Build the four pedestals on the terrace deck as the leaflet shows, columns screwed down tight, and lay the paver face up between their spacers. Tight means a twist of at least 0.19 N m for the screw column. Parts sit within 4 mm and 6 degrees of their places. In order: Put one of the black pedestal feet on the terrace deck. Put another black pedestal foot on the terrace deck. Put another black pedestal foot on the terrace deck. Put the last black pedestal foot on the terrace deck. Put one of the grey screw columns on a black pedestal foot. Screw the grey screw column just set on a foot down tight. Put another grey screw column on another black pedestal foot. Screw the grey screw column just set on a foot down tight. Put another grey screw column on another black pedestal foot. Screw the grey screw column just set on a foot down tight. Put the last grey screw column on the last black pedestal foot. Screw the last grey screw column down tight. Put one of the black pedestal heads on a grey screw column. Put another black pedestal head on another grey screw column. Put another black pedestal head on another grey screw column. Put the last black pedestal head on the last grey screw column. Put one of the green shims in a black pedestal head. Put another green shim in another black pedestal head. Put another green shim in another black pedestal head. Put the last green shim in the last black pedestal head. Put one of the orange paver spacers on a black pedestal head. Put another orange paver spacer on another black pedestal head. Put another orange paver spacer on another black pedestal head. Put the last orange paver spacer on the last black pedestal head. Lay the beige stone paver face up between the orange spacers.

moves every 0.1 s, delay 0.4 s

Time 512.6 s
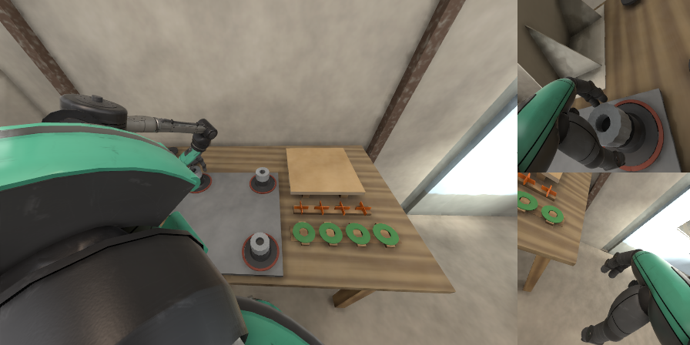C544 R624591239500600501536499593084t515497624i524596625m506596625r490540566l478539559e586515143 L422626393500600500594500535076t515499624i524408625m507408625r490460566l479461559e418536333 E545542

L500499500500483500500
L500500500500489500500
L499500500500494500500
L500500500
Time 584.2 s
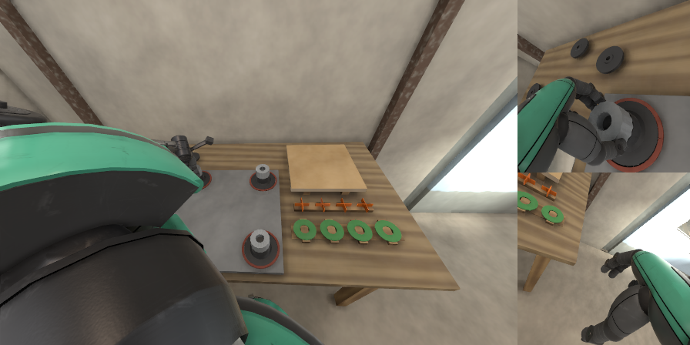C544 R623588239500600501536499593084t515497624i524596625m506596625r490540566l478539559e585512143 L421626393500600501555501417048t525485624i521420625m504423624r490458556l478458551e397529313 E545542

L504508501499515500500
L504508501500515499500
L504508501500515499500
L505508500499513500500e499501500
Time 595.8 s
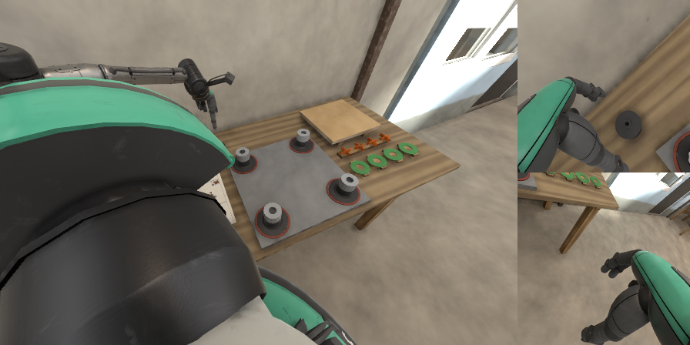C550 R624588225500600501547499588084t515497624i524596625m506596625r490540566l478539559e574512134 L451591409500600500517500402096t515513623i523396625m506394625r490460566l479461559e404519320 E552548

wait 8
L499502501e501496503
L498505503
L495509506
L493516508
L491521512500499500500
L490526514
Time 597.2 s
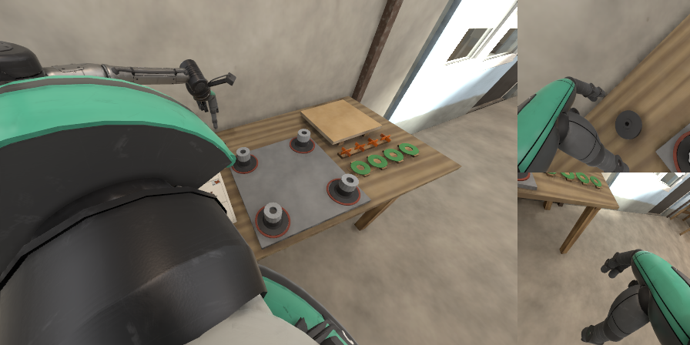C550 R624590225500600501547499588084t515497624i524596625m506596625r490540566l478539559e574513134 L451593410500600500517500401096t515513623i523396625m506394625r490460566l479461559e405520321 E552548

L487530517501499500500
L486532518501499500500
L488534517
L490535514500499500500
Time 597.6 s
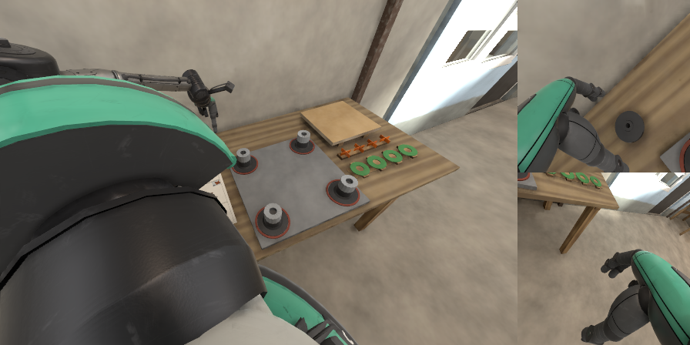C550 R624590225500600501547499588084t515497624i524596625m506596625r490540566l478539559e575513134 L448601414500600499518499402096t515513623i523396625m506394625r490460566l479461559e407521324 E552548

L493534509
L496532504501499500500
L498527502
L499521501
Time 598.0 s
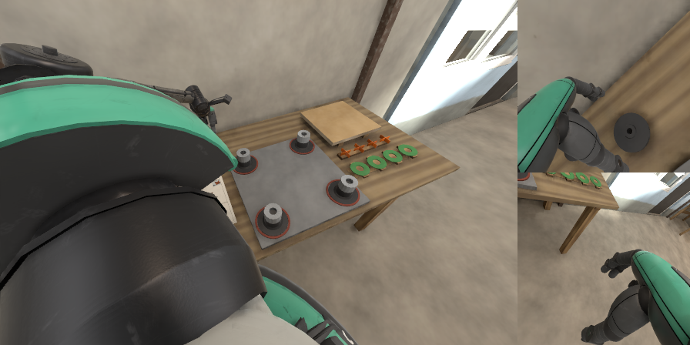C550 R624590225500600501547499588084t515497624i524596625m506596625r490540566l478539559e575513134 L443616422500600499519499402096t515513623i523396625m506394625r490460566l479461559e412525330 E552548

L500514500
L500509500
hold
hold
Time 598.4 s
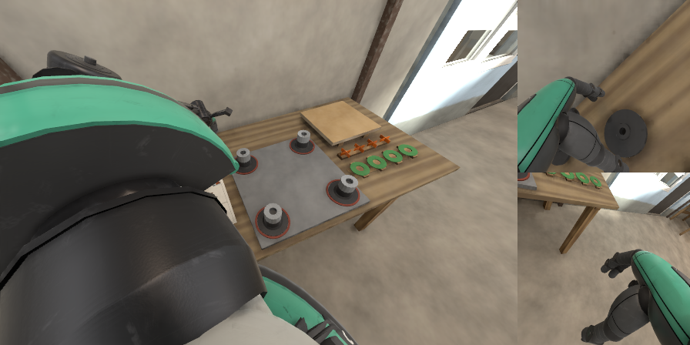C550 R624590225500600501547499588084t515497624i524596625m506596625r490540566l478539559e575513134 L441628424500600500520500402096t515513623i523396625m506394625r490460566l479461559e418529336 E552548

hold
hold
L500500500
hold
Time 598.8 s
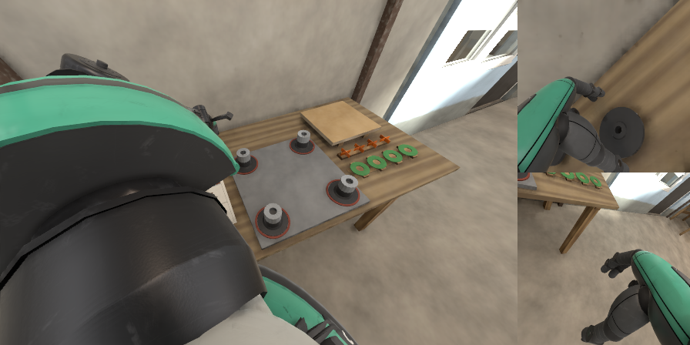C550 R624590225500600501547499588084t515497624i524596625m506596625r490540566l478539559e575513134 L441632424500600500520500402096t515513623i523396625m506394625r490460566l479461559e420531337 E552548

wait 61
L499502500
L499506499
L499512499
L499517500
L499519500
L499518500
L499513500
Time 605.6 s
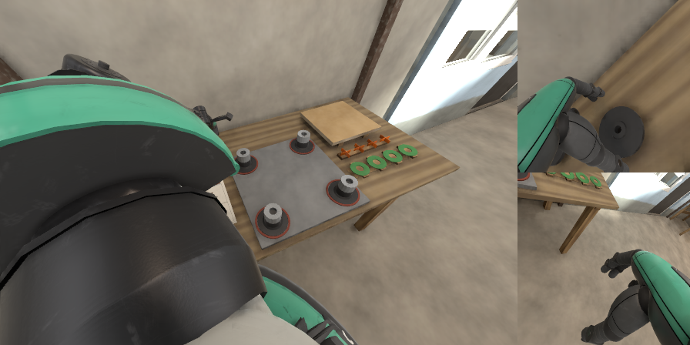C550 R624590225500600501547499588084t515497624i524596625m506596625r490540566l478539559e575513134 L441633424500600500520500402096t515513623i523396625m506394625r490460566l479461559e421532338 E552548

L500508500
hold
L500501500
hold
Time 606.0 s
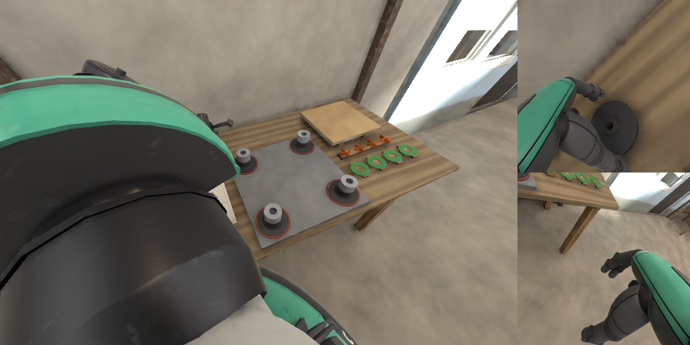C550 R624590225500600501547499588084t515497624i524596625m506596625r490540566l478539559e575513134 L441641423500600500520500402096t515513623i523396625m506394625r490460566l479461559e424535340 E552548

hold
hold
hold
hold
Lt500493501i500502500m500503500
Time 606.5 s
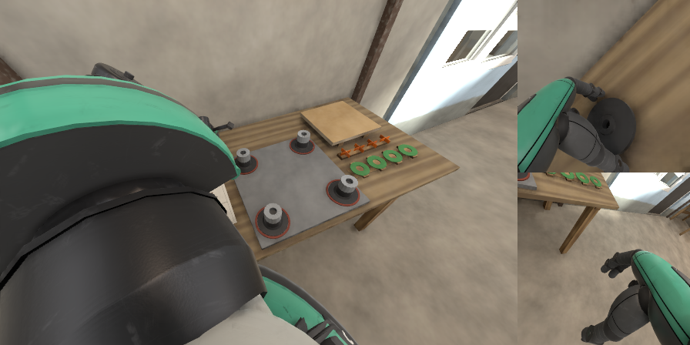C550 R624590225500600501547499588084t515497624i524596625m506596625r490540566l478539559e575513134 L440643424500600500520500402096t515513623i523396625m506394625r490460566l479461559e426536341 E552548

Lt500490501i500505500m500506500
Lt500491501i500504500
Lt500493500i501500499m500506500
Lt500493500i501497498m501506500
Lt500493500m501506500
Lt500499501i500492498m500506501
Lm500506501
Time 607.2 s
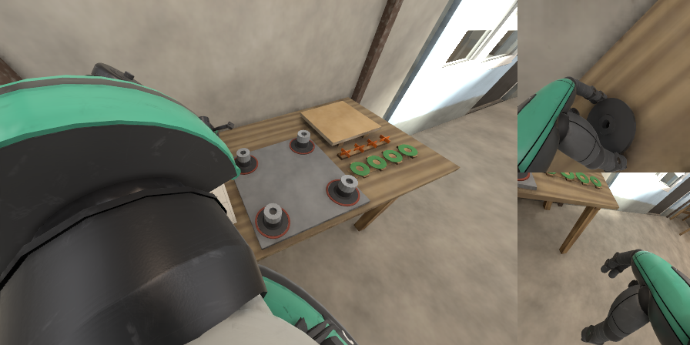C550 R624590225500600501547499588084t515497624i524596625m506596625r490540566l478539559e575513134 L441643424500600500520500402086t515503624i523404627m506400625r490460566l479461559e426536341 E552548

Lt500492501i500496499m500502500
Lt500484500i500502501m500503500r500500498l500500498
Lt501479500i500506502m500505500r500500497
Lt500484500m500510500l501500497
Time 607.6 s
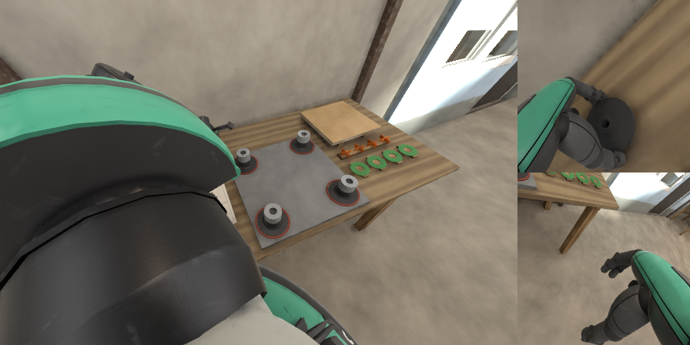C550 R624590225500600501547499588084t515497624i524596625m506596625r490540566l478539559e575513134 L441643424500600500520500402082t515500624i524401626m506406625r490460566l479461559e426536341 E552548

Lt500488500i500504501m500513500r500500497
Lr500500497l501499498
Lt499487499m500512499r500500497l500500498
Li500501500r500500497l500500498
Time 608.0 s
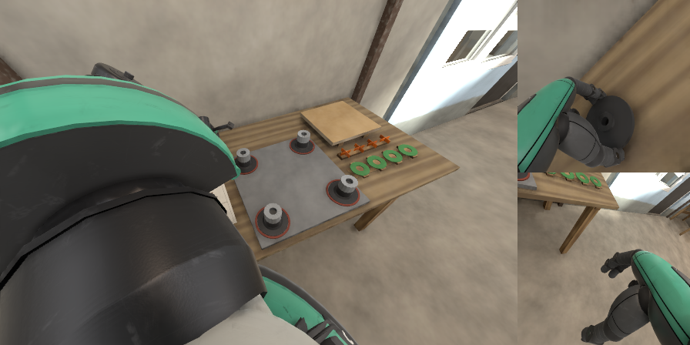C550 R624590225500600501547499588084t515497624i524596625m506596625r490540566l478539559e575513134 L440643424500600500520500402077t516494625i524401626m506403625r490460563l479461557e426536341 E552548

hold
Lt500485500m500510500r500499497l500499498
hold
hold
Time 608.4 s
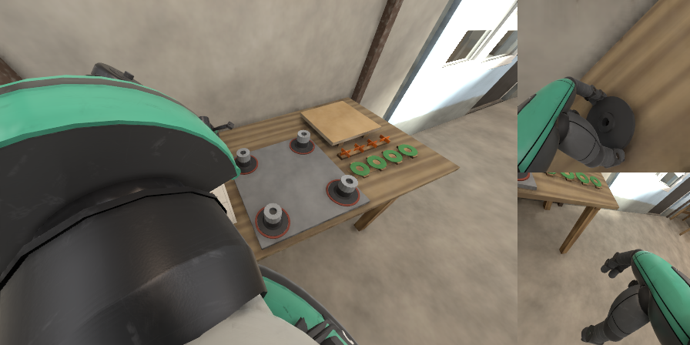C550 R624590225500600501547499588084t515497624i524596625m506596625r490540566l478539559e575513134 L440643424500600500520500402077t515496625i524403627m506405625r490460560l479460555e425536341 E552548

Lr499499499l500499499
hold
hold
Lr500499499l500499499
hold
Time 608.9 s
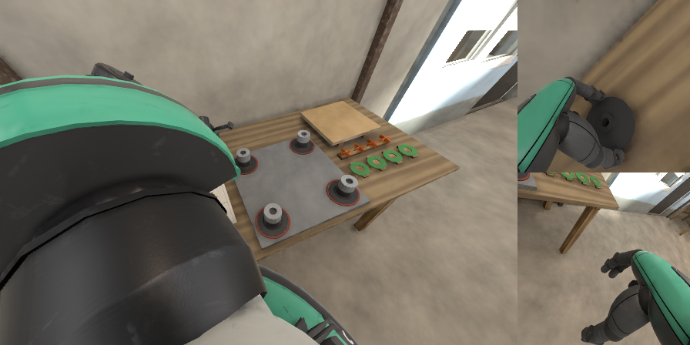C550 R624590225500600501547499588084t515497624i524596625m506596625r490540566l478539559e575513134 L441643424500600500520500402077t515496624i524403627m506405625r490459557l479459552e425536341 E552548

L500501500
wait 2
L500500500
L500499500
L500497499
L499495499
L499493500
L500491500
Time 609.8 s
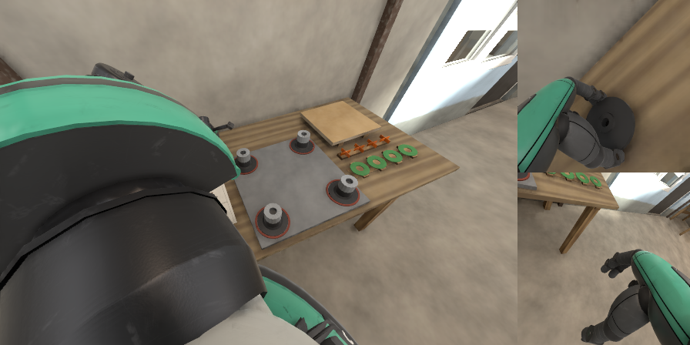C550 R624590225500600501547499588084t515497624i524596625m506596625r490540566l478539559e575513134 L440643424500600500520500402077t515496624i524403627m506405625r490458556l478458551e425536341 E552548

L500492500
L499494500
L499496500
L500497500
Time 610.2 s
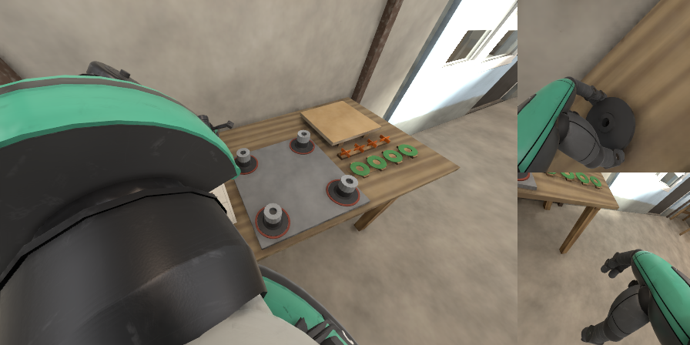C550 R624590225500600501547499588084t515497624i524596625m506596625r490540566l478539559e575513134 L440641423500600500520500402077t515496624i524403627m506405625r490458556l478458551e424535340 E552548

hold
L500499500
hold
hold
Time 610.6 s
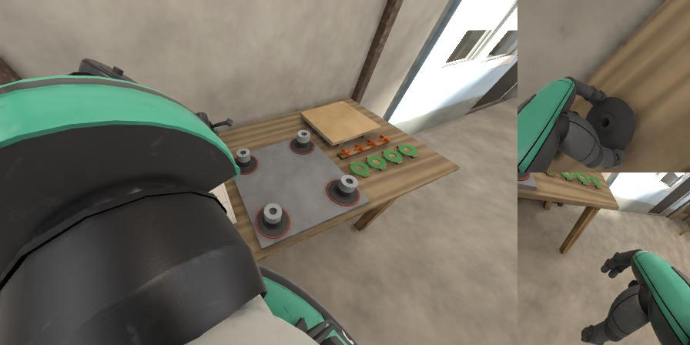C550 R624590225500600501547499588084t515497624i524596625m506596625r490540566l478539559e575513134 L440639423500600500520500402077t515496624i524403627m506405625r490458556l478458551e423534339 E552548

L500497500
L500495500
L500491500500501500500
L500486499500502500500
L500480500500502500500
L501476500500502500500
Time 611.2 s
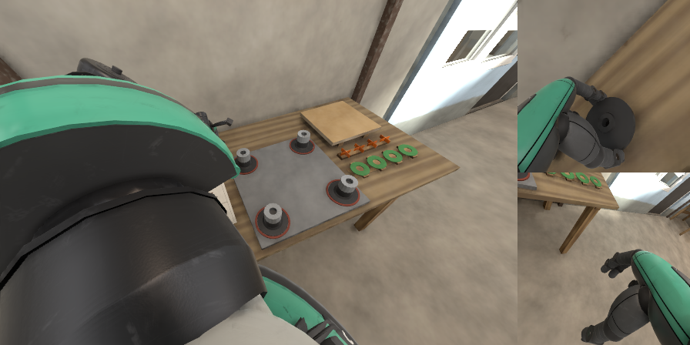C550 R624590225500600501547499588084t515497624i524596625m506596625r490540566l478539559e575513134 L440638423500600500520500402077t515496624i524403627m506405625r490458556l478458551e423534339 E552548

L500472500500503500500
L502469500500504500500e486492488
L507469500500504500500
L513473500499504500500
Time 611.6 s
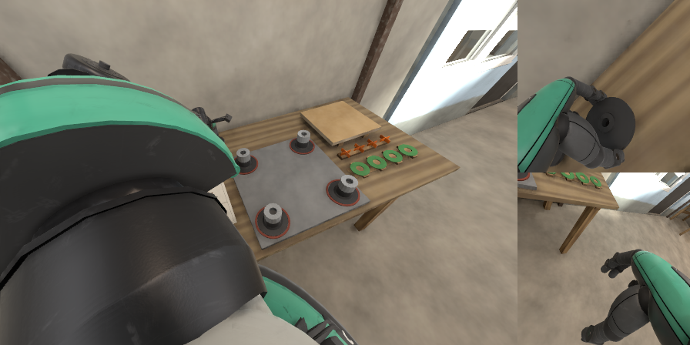C550 R624590225500600501547499588084t515497624i524596625m506596625r490540566l478539559e575513134 L440632423500600500518500402077t515496624i524403627m506405625r490458556l478458551e420531337 E552548

L520479500499505500500
L527486499500506500500
L533491499500506500500
L537495499500506500500
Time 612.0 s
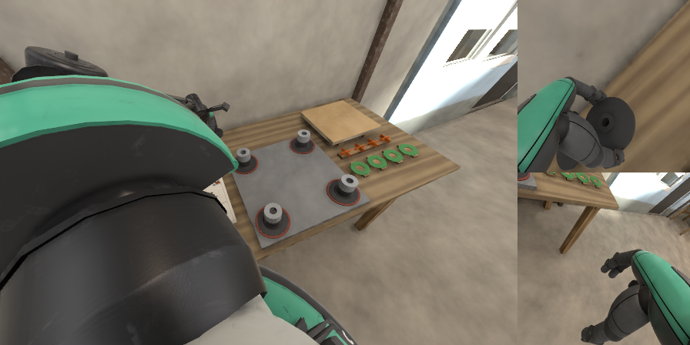C550 R624590225500600501547499588084t515497624i524596625m506596625r490540566l478539559e575513134 L442619423500600501513501401077t515496624i524403627m506405625r490458556l478458551e414527333 E552548

L539497499500506500500
L540498499500505499500
L540498499500505499500t499485500r500499500
L540499498500506500500
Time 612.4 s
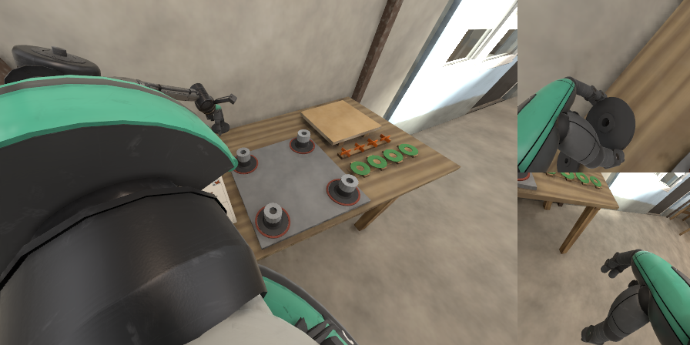C550 R624590225500600501547499588084t515497624i524596625m506596625r490540566l478539559e575513134 L452613423500600500505500400077t515496624i524403627m506405625r490458556l478458551e415526333 E552548

L541498498500506500500
L541498499500506500500
L540498499500506500500
L539498498500506500500
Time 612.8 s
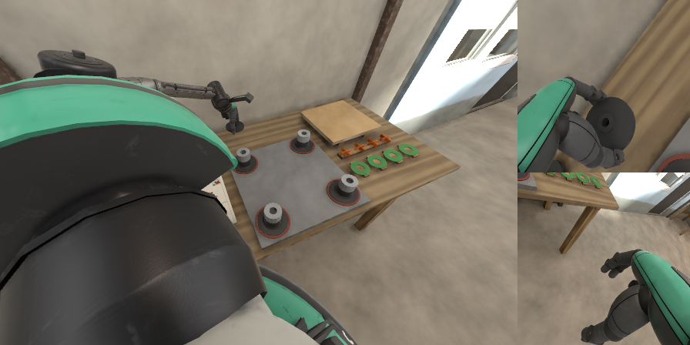C550 R624590225500600501547499588084t515497624i524596625m506596625r490540566l478539559e575513134 L469612422500600500497500400077t515496624i524403627m506405625r490458556l478458551e419529337 E552548

L539498498500506500500
L539498499500506500500
L540499499501506500500e523506511
L541499499501505500500
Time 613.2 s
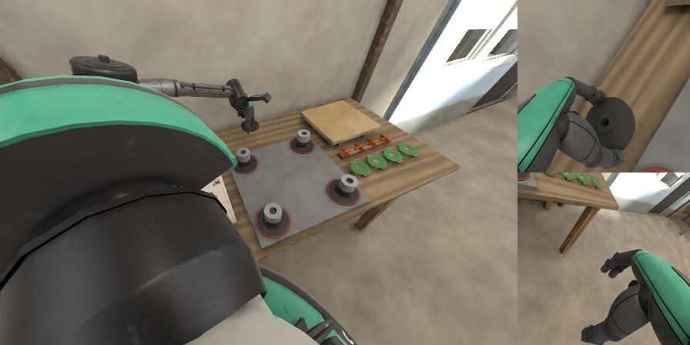C550 R624590225500600501547499588084t515497624i524596625m506596625r490540566l478539559e575513134 L486611422500600500488500401077t514496624i524403627m506405625r490457556l478458551e426532341 E552548

L540498499500506499500
L539499499500506500500
L539498500500506500500
L539498500500506500500
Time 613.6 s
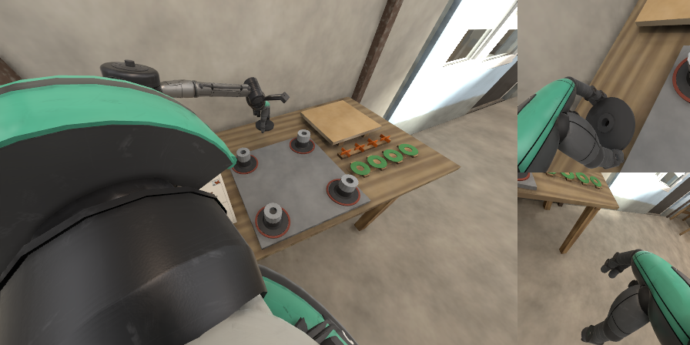C550 R624590225500600501547499588084t515497624i524596625m506596625r490540566l478539559e575513134 L503611421500600500479500402077t514496624i524403627m506405625r490457556l478458551e435536346 E552548

L539498500501506500500t501485500i499500500
L539498499501505500500
L537499499500505499500e530503504
L533501499500505499500
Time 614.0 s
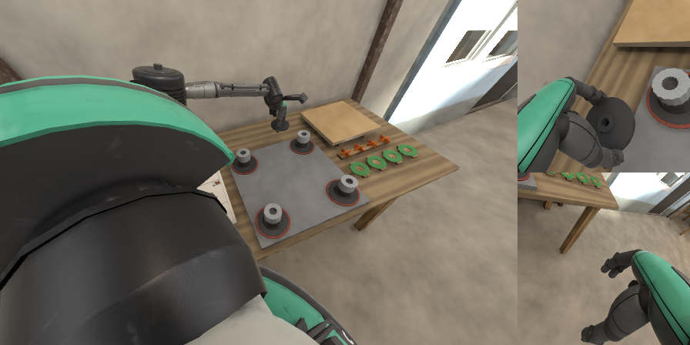C550 R624590225500600501547499588084t515497624i524596625m506596625r490540566l478539559e575513134 L521611421500600500470500404077t514496624i524403627m506405625r490457556l478458551e446539349 E552548

L525507498
L517513497501501500500
L510514498
L506512500
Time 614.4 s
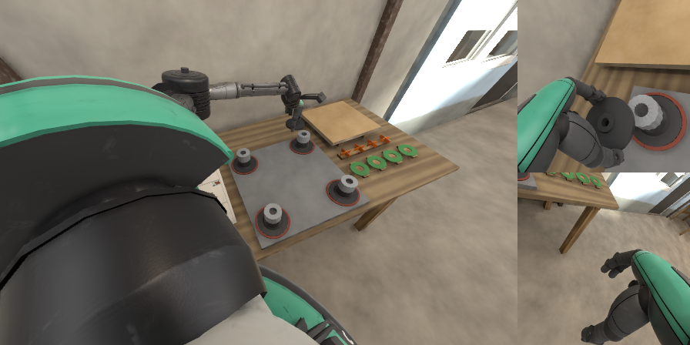C550 R624590225500600501547499588084t515497624i524596625m506596625r490540566l478539559e575513134 L537610420500600500463500407077t515496624i523402627m506404625r490457556l478458551e459542351 E552548

L504509499
L502506499
hold
hold
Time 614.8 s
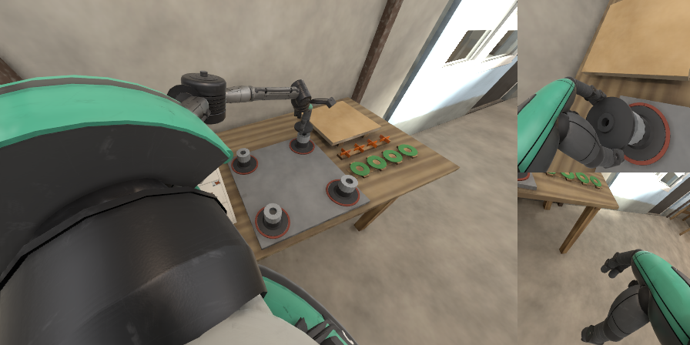C550 R624590225500600501547499588084t515497624i524596625m506596625r490540566l478539559e575513134 L545615419500600500460500408077t515496625i523402627m506404625r490457556l478458551e466544351 E552548

L500499500
hold
hold
hold
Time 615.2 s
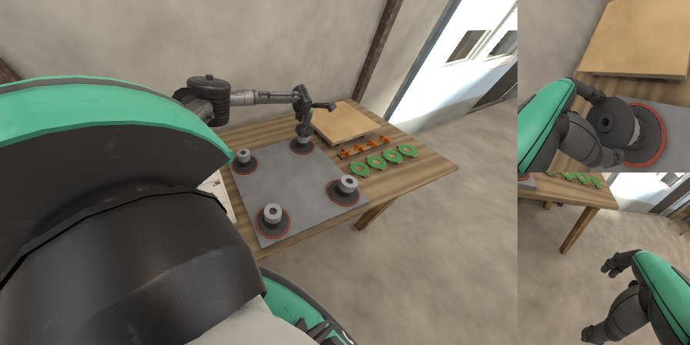C550 R624590225500600501547499588084t515497624i524596625m506596625r490540566l478539559e575513134 L547618419500600500460500408077t515496625i523402627m506404625r490457556l478458551e468546351 E552548

hold
L500499500
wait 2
L500500500499501499500
L500501500499501498500
L499503500500500497500
L500505499500500497500
L500506499500500498500
L500507499
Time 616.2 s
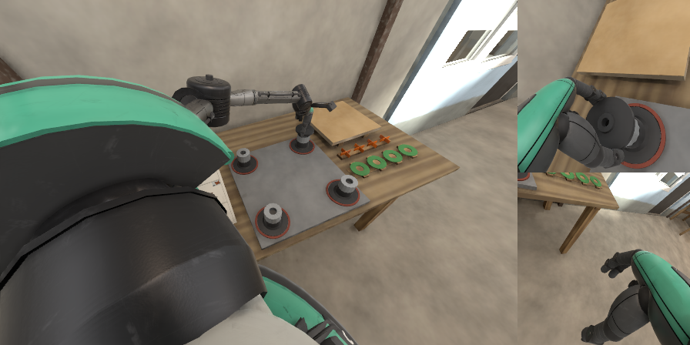C550 R624590225500600501547499588084t515497624i524596625m506596625r490540566l478539559e575513134 L547618419501600500460500409077t515496625i523402627m506404625r490457556l478458551e468546351 E552548

L500507499
L500507499
L500504500
L500502500
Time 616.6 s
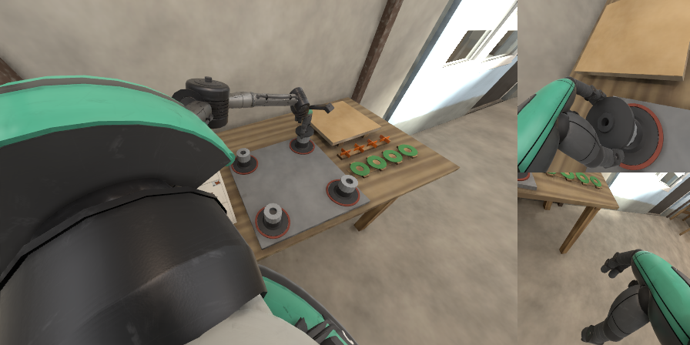C550 R624590225500600501547499588084t515497624i524596625m506596625r490540566l478539559e575513134 L547620419504600500460502409077t515496625i523402627m506404625r490457556l478458551e467547351 E552548

Lt499486499i501501500
hold
hold
hold
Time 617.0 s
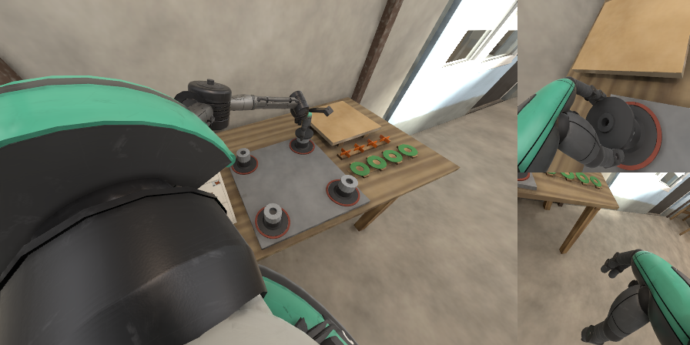C550 R624590225500600501547499588084t515497624i524596625m506596625r490540566l478539559e575513134 L547623419504600500460502409077t515496625i523402627m506404625r490457556l478458551e468548350 E552548

L500502500
L500503500
hold
Lt501485500
hold
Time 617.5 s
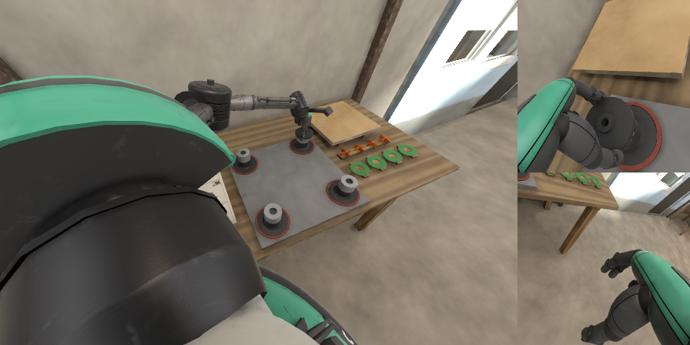C550 R624590225500600501547499588084t515497624i524596625m506596625r490540566l478539559e575513134 L547623419505600500460502409077t514496624i524403627m506404626r490457556l478458551e468548350 E552548

hold
Lt500492500m500505500
L499501500t499500500m500500501
L500500500t500501500i500499500m500499500
L500499500t500501500i500498499m500498500
Lt500501500
Lt500502500m500497500
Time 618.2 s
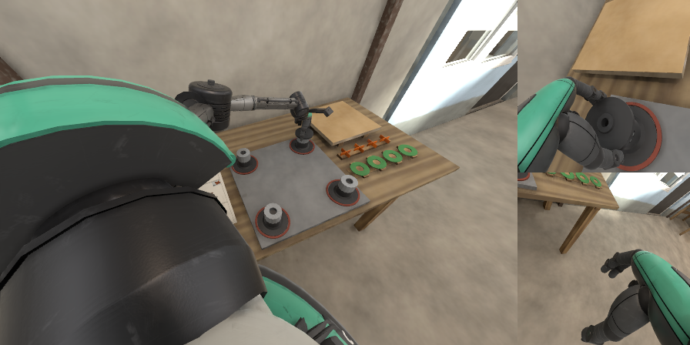C550 R624590225500600501547499588084t515497624i524596625m506596625r490540566l478539559e575513134 L547623419505600500460502409078t514496624i524403627m506404625r490457556l478458551e468548350 E552548

Lt501512500i500495499m500492500r500501504l500502503
Lt502514499i500491498m500492500l500501503
Li500489497r500502507l501502506
Lt501503499i500494498l500501503
Li500499500r500499503l500500503
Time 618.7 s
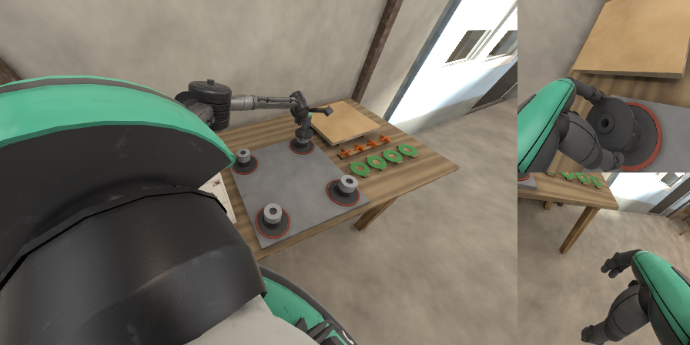C550 R624590225500600501547499588084t515497624i524596625m506596625r490540566l478539559e575513134 L547622419504600500460502409081t513499624i523403627m506402626r490457556l478458551e468548350 E552548

Lr500500502l500500502
Lr500500502
L500497500r500501502l501501502
L500493500
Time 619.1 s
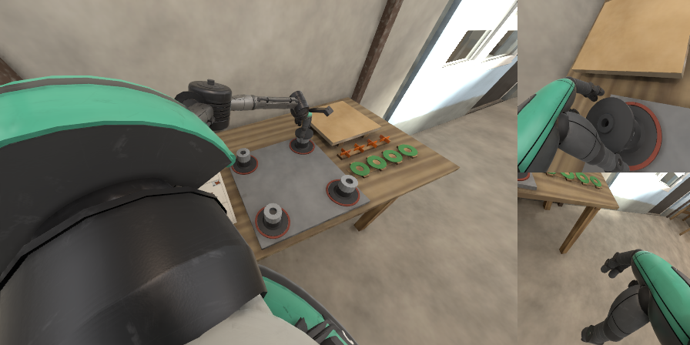C550 R624590225500600501547499588084t515497624i524596625m506596625r490540566l478539559e575513134 L547623419504600500460502409096t515512623i523393624m506394626r490459563l479460556e468548350 E552548

L500486500
L500480500500500501500
L500474500500500502500
L498471500500499503500e495486503
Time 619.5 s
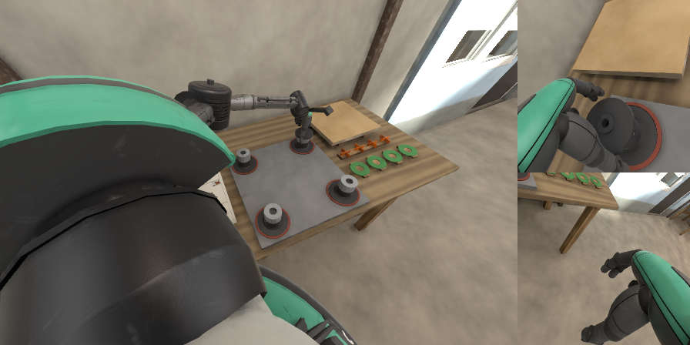C550 R624590225500600501547499588084t515497624i524596625m506596625r490540566l478539559e575513134 L547622419504600500460502409096t515512623i523395624m506394626r490459566l479461559e468548350 E552548

L490472501500498503500
L480476501500496502500
L469485502500494501500
L460494502500493500500
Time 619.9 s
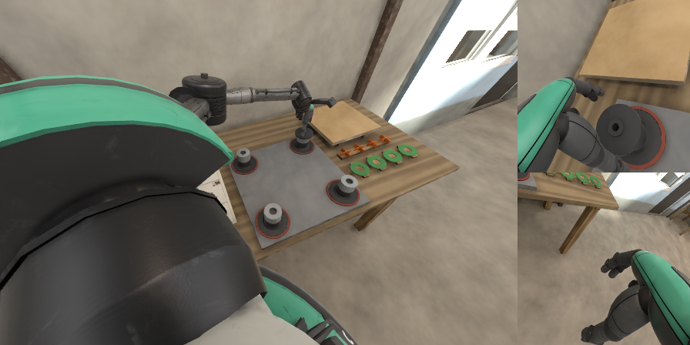C550 R624590225500600501547499588084t515497624i524596625m506596625r490540566l478539559e575513134 L547613419503600500460501408096t515512623i523395624m506394626r490459566l479461559e466545351 E552548

L455498502499492500500
L453498503499491500500
L454499503500492500500
L454501502500492501500
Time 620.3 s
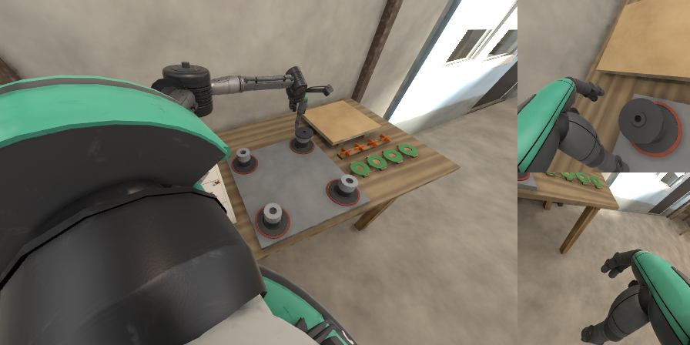C550 R624590225500600501547499588084t515497624i524596625m506596625r490540566l478539559e575513134 L537604420500600501466501406096t515512623i523395624m506394626r490459566l479461559e459540352 E552548

L454500502499491501500
L454499502499491500500
L453500502500492500500
L453500502500492500500
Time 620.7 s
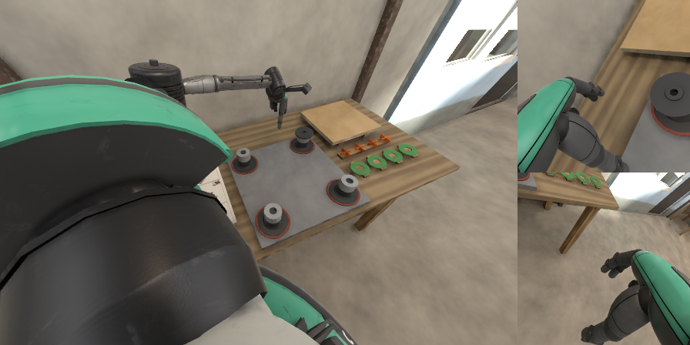C550 R624590225500600501547499588084t515497624i524596625m506596625r490540566l478539559e575513134 L517604421500600501478501402096t515512623i523395624m506394626r490459566l479461559e444537349 E552548

L453501502499491500500
L453502503499491500500
L453501503500492500500
L454501501500492500500
